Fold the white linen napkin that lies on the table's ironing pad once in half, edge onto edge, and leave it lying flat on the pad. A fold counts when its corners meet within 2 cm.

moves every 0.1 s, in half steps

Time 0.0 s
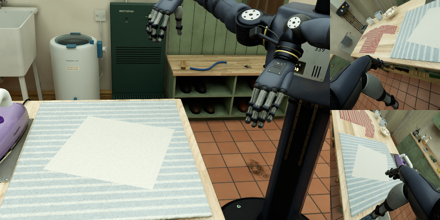C528 R504582526500600500439500421096t515488623i521606624m504606625r487607622l472604602e535561619 L563605443500600500561500579096t515512623i521394624m504394625r487393622l472396602e639549409

hold
Lm500502500
Li498500500m500519499r500511501l500502501
Li496500500m500544485r500542494l502524507
Li495500500m502555462r502563467l506554496
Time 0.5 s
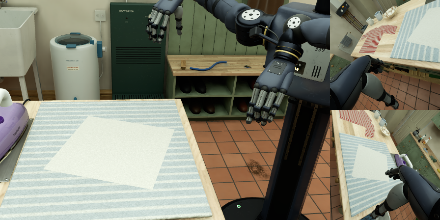C528 R504582526500600500439500421096t515488623i521606624m504606625r487607622l472604602e535561619 L563605443500600500561500579086t515512623i518395624m504428617r487423620l473411608e639549409

Lm502541456r503551448l507561468
Li498500500m502517469l505539455
Lm501504487l501511465
L500500500m500501494l500500486
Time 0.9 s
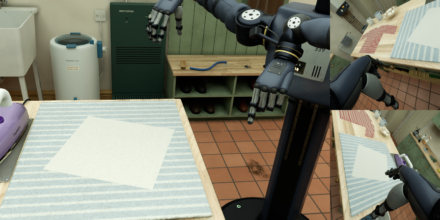C528 R504582526500600500439500421096t515488623i521606624m504606625r487607622l472604602e535561619 L563605443500600500561500579072t515512623i516395624m506456578r490461571l478462564e639549409

Lm500500496r500499495l501500495
Rm500498500 Lm500500497l501499496
Ri498500500m500481499r500489501l500498501 Lr500500498l501500498
Ri496500500m500456485r500458494l502476507 Lr500500499l500499499
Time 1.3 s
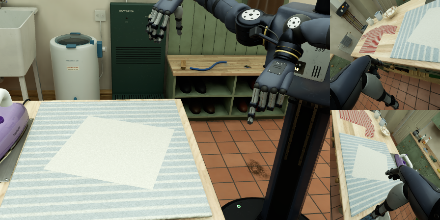C528 R504583526500600500439500421096t515488623i520606624m504594625r487599622l472602603e535561619 L563605443500600500561500579072t515512623i515395624m506456575r490460567l479462560e639549409

Ri495500500m502445462r502437467l506446496
Rm502459456r503449447l507439468
Ri498500500m502482469r502477457l505461455
Rl501489465
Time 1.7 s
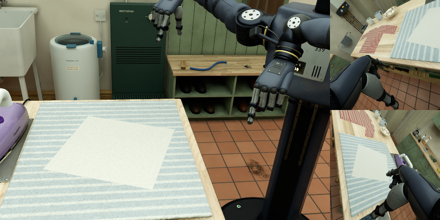C528 R504582526500600500439500421071t515488623i516605624m506544580r490539572l479537570e535561619 L563605443500600500561500579072t515512623i515394624m506456575r490460566l479461560e639549409

Rm500499494r500500496l500500486
Rm500500495r500500498l501500497
R491506491501498503500r500500498l501500498 L491502500501498503500
R478514476502496505500r500500498 L477506502502496505500
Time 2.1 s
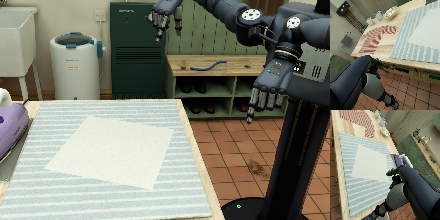C528 R503583525498600500440499420072t515488623i515605624m506543574r490539569l479538562e534561619 L561605444499600500560500580072t515512623i515394624m506456575r490460566l479461560e638550409

R458526458505492509500r500500498 L456512504505492509500
R439536442506488512500r500500498l500500499 L438518504506488512500
R429542435507486514500l500500499 L431522505507486514500
R430546434506486516500 L430524507507486514500
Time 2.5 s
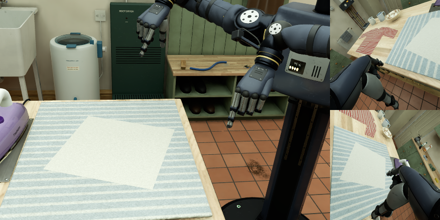C528 R489591512490599505447499415072t515488623i515605624m506543574r490539567l479538561e519566609 L548609445490599504553502585072t515512623i515394624m506456575r490460566l479461560e630553412

R431544434506486516500r500501499l500501499 L432522508506486516500
R433544435508486517500 L432522508508486517500
R431544434508486517500 L432524508508486517500
R431546434506486516500 L433526506507486514500
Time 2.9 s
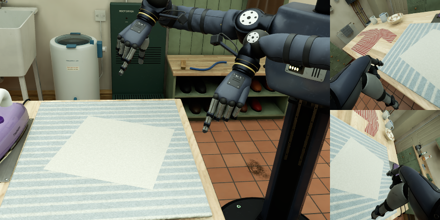C528 R474601498478597508457498410072t515488623i515606624m506543574r490540566l479539560e505583592 L532614446478597508543503590072t515512623i515394624m506456575r490460566l479461560e619559416

R431548434506486516500e469556430 L433526506507486514500
R432548437508486517500 L433526506508486517500
R435548436507484519500 L434528509508486517500e459548525
R435552436507484519500 L437530508506486516500e459566527
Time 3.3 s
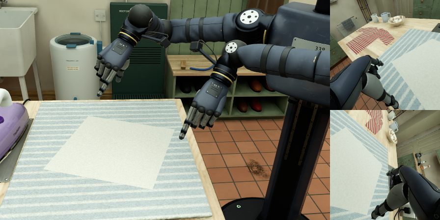C528 R459612484466594510467498405072t515488623i515606624m506543574r490540566l479539560e499594576 L517620448466594510533502594072t515512623i515394624m506456575r490460566l479461560e610567422

R434554438506486516500 L437534508506486516500e462578529
R433556440506486516500 L438538506506486516500e465566532
R435558441506486516500 L442542506507486514500
R439562442505488513500 L444546507505490513500
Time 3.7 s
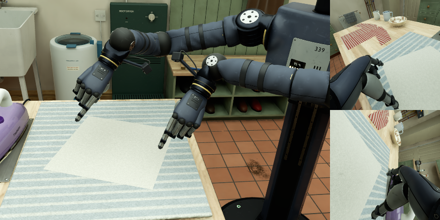C528 R445625470456589511477500403072t515488623i515606624m506543574r490540566l479539560e498602562 L503629449456589510523500597072t515512623i515394624m506456575r490460566l479461560e602581429

R448562451502494510500 L454548505503494508500
R458558462 L465546503
R472550476 L479538503
R484540488 L490530502499500502500
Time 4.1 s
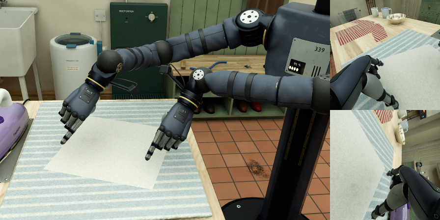C528 R437638463454588510479500402072t515488623i515606624m506543574r490540566l479539560e498607551 L496638450454588510521500598072t515512623i515394624m506456575r490460566l479461560e597587436

R494524495 L499518502
L503508499
hold
hold
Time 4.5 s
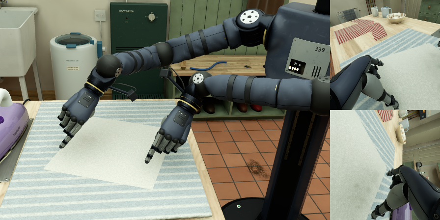C528 R436640463453588510479500402072t515488623i515606624m506543574r490540566l479539560e499608551 L496640450453588510521500598072t515512623i515394624m506456575r490460566l479461560e597588436

R500502500 L500500500
R500514500500498500500 L500512500e501522503
R502524501 L502524501e505538503
R502526501 L503528499e503532504
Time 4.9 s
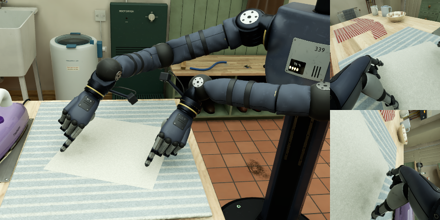C528 R436643463453588510480500402072t515488623i515606624m506543574r490540566l479539560e499609551 L496643450453588510521500598072t515512623i515394624m506456575r490460566l479461560e597592437

R500522500 L503522499
R500518500 L502516501
R502510501 L500510500
R502504501 L500504500
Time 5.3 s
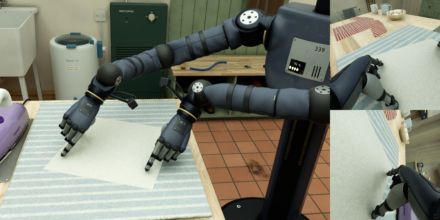C528 R436647463453588510480500402072t515488623i515606624m506543574r490540566l479539560e500611551 L496647450453588510521500598072t515512623i515394624m506456575r490460566l479461560e597595437

hold
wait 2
R500500500 L500502500
R500504500 L500504500
hold
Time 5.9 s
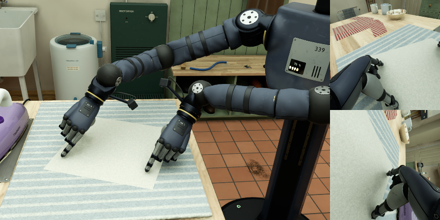C528 R436647463453588510479500402072t515488623i515606624m506543574r490540566l479539560e500611551 L496647450453588510521500598072t515512623i515394624m506456575r490460566l479461560e597595437

R500504500 L500502500
R500504500 L500504500
L500506500
R500506500
hold
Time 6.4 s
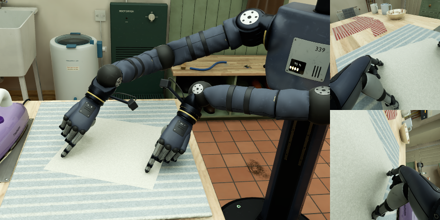C528 R436648463453588510479500402072t514487623i515606624m506543574r490540566l479539560e500611551 L496648450453588510521500598072t516512623i516394624m506456575r490460566l479461560e597596437

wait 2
Rt502501500 Li499500500
L500504500t499500500
hold
R498506499t503501501
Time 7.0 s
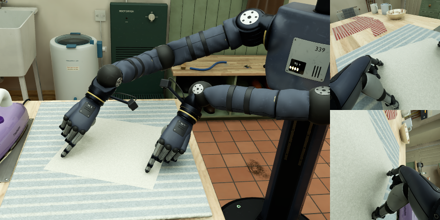C528 R436648463453588510479500402072t514487622i515606624m506543574r490540566l479539560e500611551 L496648450453588510521500598072t516512623i515394624m506456575r490460566l479461560e597596437

Ri501500500 Lt498500500
R500506500
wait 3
R498506499500500500500
Rt504501500 Lt497500500
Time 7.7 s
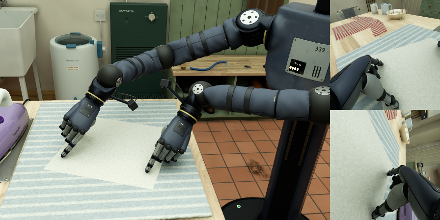C528 R436648463453588510479500402072t514487623i515606623m506543574r490540566l479539560e500611551 L496648450453588510521500598072t516512623i515394624m506456575r490460566l479461560e597596437

hold
hold
Rt503502501i501499500 Li499501500
R500506500
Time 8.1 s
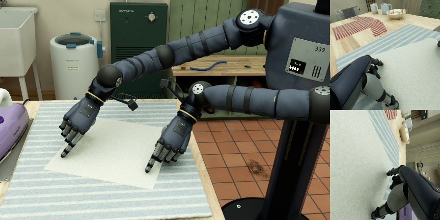C528 R436648463453588510480500402073t515487622i515606623m506543574r490540566l479539560e500611551 L496648450453588510521500598072t516512623i515394624m506456575r490460566l479461560e597596437

Rt502512503i500490503 Lt498496501i499504501
Rt501511502i500488502 Lt499488502i500511502
hold
Rt501506500 L498504499t499492501i500509501
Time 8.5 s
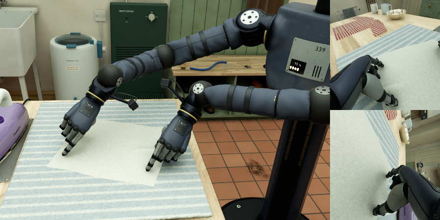C528 R437647463453588510480500402060t514495624i515596625m506543574r490540566l479539560e500611551 L496647450453588510521500598062t516506624i515402625m506456575r490460566l479461560e597596437

Rt501505500i500495500 Lt499495500i500506500
Rt501506500 Lt499495500i500505500
Rt502506501i501492501r500500499l500500499 L498504499t499494500
Rt502508501i501490501m500500497r500500497l500500497 Lt499496501i500505501
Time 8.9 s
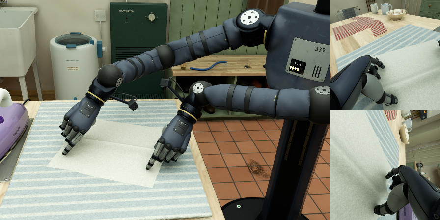C528 R437647463453588509480500402055t513499624i514594625m506543574r490540566l479539560e500611551 L496647450453588510521500598056t516502624i516406625m506456575r490460566l479461560e597596437

Rt502504501i501494501 Lt499492501i500509501m500500497r500500498l500500498
Rt502504501m500500497r500500497l501500497 Lr500500497l500500497
R497508501t502501500i501499500r500501499l501500499 Li500508500m500500497r500500497
Ri501501500m500500501l500500501 Lt499495500m500500497r500500497l501500497
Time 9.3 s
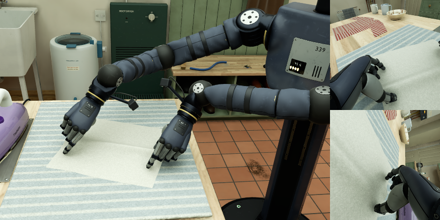C528 R437647463453588509480500402050t513501624i514590625m506543571r490540563l479539556e500611551 L496647450453588510521500598048t517498625i516412626m506456572r490460564l479461557e597595437

Rr500500501 Lm500500497r500500497
Li499502500m500500497r500499498l500499498
Lm500500499
Lm500500501r500499501l500500501
Lt498498500m500500502
R497506501t502503500i501496500m500500501r500500501l501500501 L498504499t499497500i500503500m500500502
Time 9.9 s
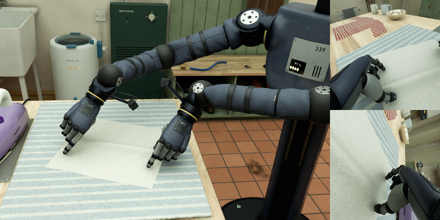C528 R436647463453588509480500402050t513501624i514591625m506543572r490540564l478539558e500611551 L496647450453588510521500598046t517496625i516414625m506456570r490459562l479460556e597595437

R497498501t502506501i501493501m500500499r500501499l501500499 L498498499t499495500i500505500m501500500
R500490500503502499500t502507501i501492501m500500497r500501498l501501498 L499490502t499494500m500500498r499500498l500499499
R514488507t501506500i501493500r500500497 L502486510500498500500t499494500i500505500m500500497l500499498
R530488512t500504500i500496500m500500497r500500497l500500498 L507488519t500494500i500505500r500499498
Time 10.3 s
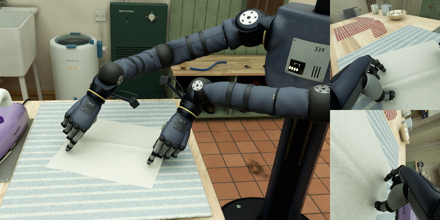C528 R438646464453588511479501402039t515509625i515582626m506543569r490541562l479540556e500611552 L496645451453588510520500598036t515490625i516420625m506456568r490459560l478460555e597594437

R534494516t500498500i500501500m501500500r499500500l500499500 L507494523t499500500i499503500m500500506r500501505l500501504
R521498512t500505500i500495500m500500505r500500505l500499504 L504498515t499497500i499503500r500501506
Rt500509500i500496500 L500502504t500497500
hold
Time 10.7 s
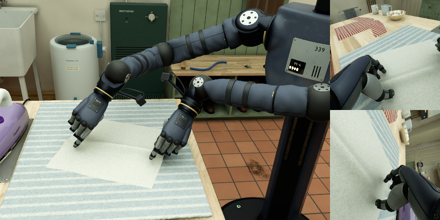C528 R442645466453588511479501402031t515515625i515578626m506543573r490541566l479539559e500611556 L497645454453588510520500598031t515486625i515424625m506456574r490460566l478461559e596594438

Rt500503500i500497500r500500501 Lt500496500
Lt500497499i500504499
Rt500504499i500492499m500500498r500500498l500500498 Lt500499500i500501500
R510500502497500501500t500502499i500497499m500500501r500499500l501500500 L502500505497500501500t500499500i500499500
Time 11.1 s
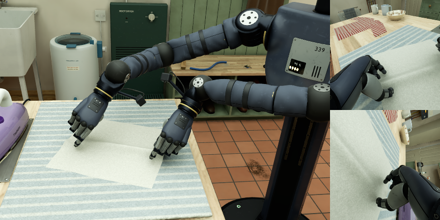C528 R442645466453588511479501402025t515518624i515573625m506543573r490541565l479539559e500611556 L497645454453588510520500598027t515483624i515426625m506456574r490460566l478461559e596594438

R522504504495500502500t500501500i500501500m500500501l500500501 L504504511495502502500t500499500
R522504506496500500500r500500501l500500501 L504504511i500499500
R510504502 L504504506
R503504499498500499500 L502504501
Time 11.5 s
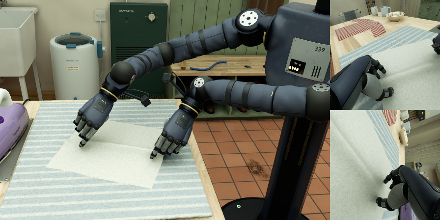C528 R445646466453588508479498402026t515518625i515576626m506543574r490540566l479539560e501611560 L497646456452588508521503598027t515482624i515424625m506456574r490460566l478461559e596595439

R501506498 L501506498
R500504500 L501506498
R499504502 L500504500
R499506502 L500504500
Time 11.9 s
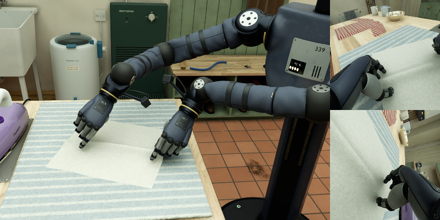C528 R446647466453588508479497402026t515518624i515576626m506543574r490540566l479539560e501612560 L497647455452588508521502598026t515482624i515424625m506456574r490460566l478461559e596595439

hold
hold
L498504499
hold
Rt501499500 Lt498501500
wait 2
Rt501500500i499499500 Lt498500500i500501500
Rt501504500i500495500 Lt499496500i500505500
R498506499 L500506500
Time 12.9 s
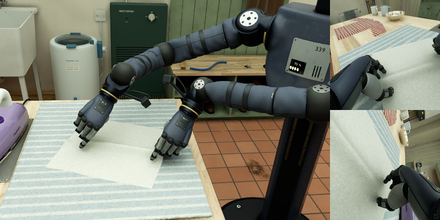C528 R446647466453588508479498402025t514519624i515574626m506543574r490540566l479539560e501612560 L497647455452587509521502598026t516482624i515426625m506456574r490460566l478461559e596595439

Rt501505500i500494500 Lt499496500i500505500
R498508499i500494500 Lt499496500i500505500
Rt501505500i500494500 L497508496t499496500i500505500
Ri500494500 Lt499495500i500505500
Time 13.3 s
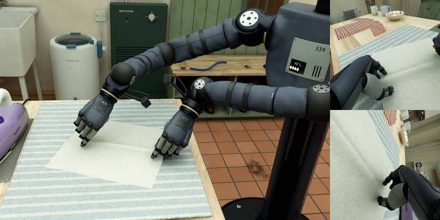C528 R446647467453588508479498402019t514521624i515567626m506543574r490540566l479539560e501612560 L498647456452587509521502598020t516479625i515432625m506456574r490460566l478461559e596595439

Rt501505500i500494500 L497506496t499495500i500505500
Rt501505500i500493500 Lt499494500i500505500
R499506497500500500500t502506500i501493500 Lt499494500i501505500
Rt502506500i501492499 Lt499494500i501505500
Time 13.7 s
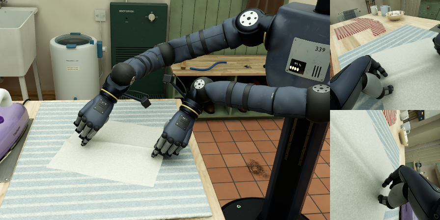C528 R446647466453588508479497402011t514526624i515561626m506543574r490540566l479539560e501612560 L498647456452587509522502598014t517476625i515438626m506456574r490460566l478461559e596595439

Rt501506500i501492499 Lt498493499i500505500
Rt501505500i501492499 Lt498492499i500505500
R498508499t502506500 Lt498493499i500505500
Rt501506500i501494499 Lt498494500i501506500
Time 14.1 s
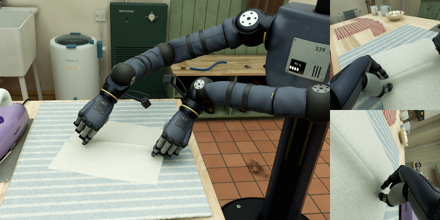C528 R446647466452588508479497402002t514532625i516554626m506543574r490540566l479539560e501612560 L497647456452587509521502598005t517470625i516444626m506456574r490460566l478461559e596595439

Rt501506500i501494499 Lt498495500i501506500
Rt501507500 Lt498494500i501506499
Rt502507500i501496499 Lt498493499i501506498
Rt502508499 Lt498493499
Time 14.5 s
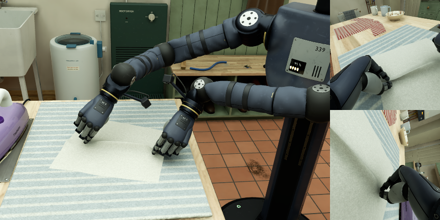C528 R446647466452588508479497402000t513536625i517548625m506543574r490540566l479539560e501612560 L497647456452587509521502598000t517466625i517450625m506456574r490460566l478461559e596595439

R498506499t502509499 Lt497493499
Rt502510499
Lt498492499
Rt502507497i500495498 Lt498492499
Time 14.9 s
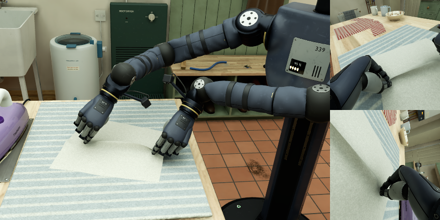C528 R446647467452588508479497402000t513540626i517550625m506543574r490540566l479539560e501612560 L497647456452587509522502598000t517464626i517449625m506456574r490460566l478461559e596595439

Rt503512496i501491496m500500497r500500497l500500497 Lt498492499
Rl501500497 Lt498492498m500500499r500500499
Rm500500497r500500497 Lt499489496i501508497m500500497r500500497l501500498
Rm500500497r500500497l501501498
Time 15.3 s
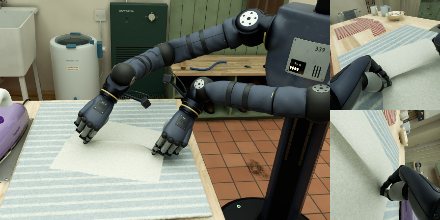C528 R446647466452588508479497402000t513541625i517550625m506543571r490540563l479539557e501612560 L497647456452587509521502598000t517463626i516448626m506456572r490460564l479461558e596595439

Rm500500497r500500497l500500498 Lm500500497r500500497l501499497
R498500499t503510497i502491497m500500497l500500498 Lm500500497r500500497
R498494499t502499500i500503501m501500500r499500500l501500500 Lm500500497l500500498
R498488499t502474503i498528504m500500503r500500502l500500502 Lm500500497r500500497l500500498
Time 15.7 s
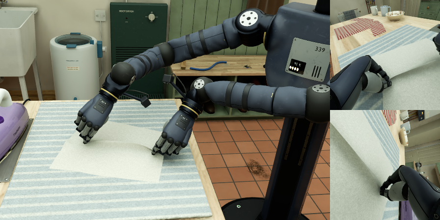C528 R445646466453588508479497402000t514539626i517552626m507543569r490540561l479539555e501612560 L497647456452587509522502598000t517463626i517448625m507456569r490460561l479460555e596595439

R498484499498500495500t502455500i498543502m500500506l500500503 Lm500500497l500500498
R498486499498500486500t501457498i499544498r500500502l500500503 Lm500500497r500499498l500499498
R496492500497500479500i500526496r500500502
R496496498497500474500r500500502l500500502
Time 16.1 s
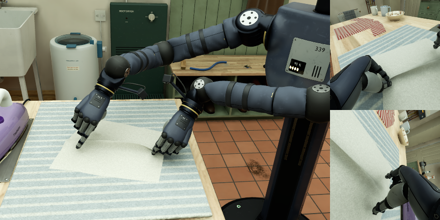C528 R445644467463593506478498402061t515494625i515596627m506543574r490540564l479539558e500610558 L497647456452587509521502598000t517463626i517448625m507456565r490459559l478459553e596595439

R496496498497500470500r500500502 Lr500499499
R496498498496498467500r500500502
R494500499495498469500
R494502499495500469500
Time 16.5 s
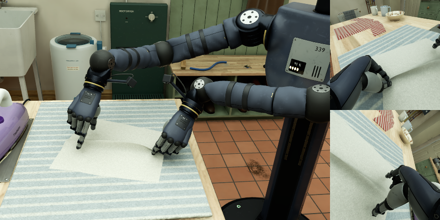C528 R445643466486599503479500402063t515492624i515597626m506544574r490540566l479539560e499609553 L497647456452587509521502598000t517463626i517448625m507456565r490458558l478459553e596595439

R496504498495500473500
R496506498497500479500
R498504499498500486500
R498504499
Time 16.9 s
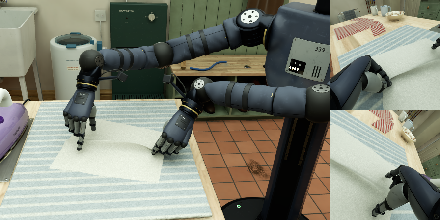C528 R446644466501600501479501402063t515492624i515598626m506544574r490540566l479539560e499608549 L497647456452587509521502598000t517463626i517448625m507456565r490458558l478459553e596595439

hold
hold
R500504500
hold
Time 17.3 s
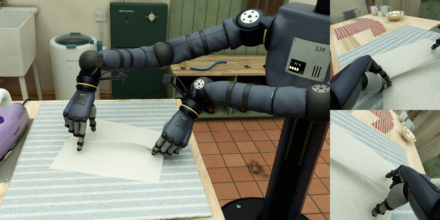C528 R446645466501600501479501402063t515492624i515598626m506544574r490540566l479539560e499608548 L497647456452587509521502598000t517463626i517448625m507456565r490458558l478459553e596595439

R498504499
hold
hold
R501502498
hold
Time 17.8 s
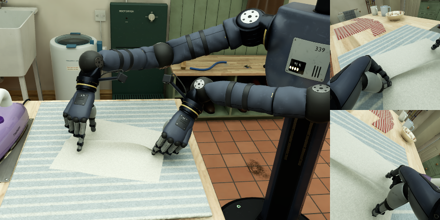C528 R446645466501600501479501402063t515492624i515598626m506544574r490540566l479539560e499608548 L497647456452587509521502598000t517463626i517448625m507456565r490458558l478459553e596595439

R498504499
hold
hold
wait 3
R493504501
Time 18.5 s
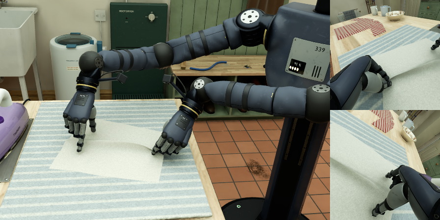C528 R445645466500600501479501402063t515492624i515598626m506544574r490540566l479539560e499609548 L497647456452587509521502598000t517463626i517448625m507456565r490458558l478459553e596595439

R485506504499500502500
R486506502
R493506501
R498506499
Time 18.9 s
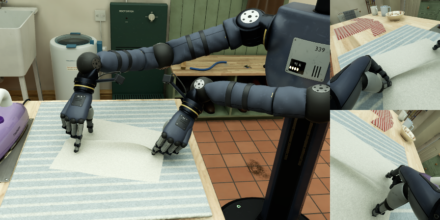C528 R443646467500600500479500402063t515492624i515598626m506544574r490540566l479539560e499609548 L497647456452587509521502598000t517463626i517448625m507456565r490458558l478459553e596595439

R500506500
hold
R498506499
Ri500503499
R500506500i500504499
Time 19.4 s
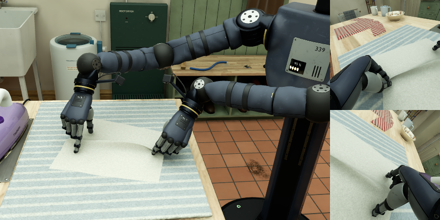C528 R443647467500600500479500402064t515492624i515599626m506544574r490540566l479539560e499609548 L497647456452587509521502598000t517463626i517448625m507456565r490458558l478459553e596595439

R500508500
hold
R498508499i500502499
Rt500501500
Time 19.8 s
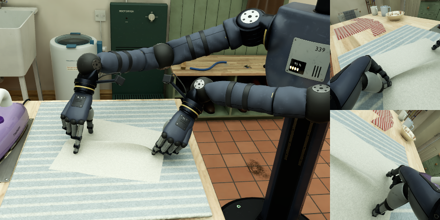C528 R443647467500600500479500402066t515492624i515602625m506544574r490540566l479539560e499609548 L497647456452587509521502598000t517463626i517448625m507456565r490458558l478459553e596595439

hold
Ri499502499
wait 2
Rt501503501i500502499
Ri500502498
R498510499i500503498
Ri500504498
Ri500505497
Rt500504501i500506497
Ri500507497
R500510500i500507497
